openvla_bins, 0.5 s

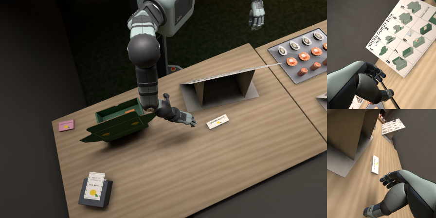R 104 58 876, 6 34 94, 99 10 -10, 68, tips 12 -1 104, 18 79 105, 3 79 106, -10 79 102. L 475 -444 952, 10 58 81, -11 -80 59, 31, tips 12 -18 104, 18 -61 105, 3 -61 105, -11 -61 102. Base. Camera 1732, -6 -36 -93

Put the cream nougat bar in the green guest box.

163 157 128 137 147 179 214 128 128 128 128 128 128 128 128 128 128 128 128 128 128 128 128 128 128 97 128 128 128 128 128 128 128 128 128 128 128 128 128 128 128
